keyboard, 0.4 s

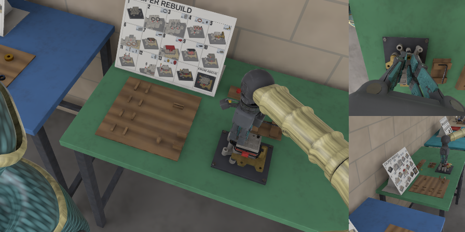R 265 868 618, 1 100 0, 56 0 83, 13. Base. Camera 971, 5 78 62, 100 -7 0

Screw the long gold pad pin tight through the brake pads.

> x13
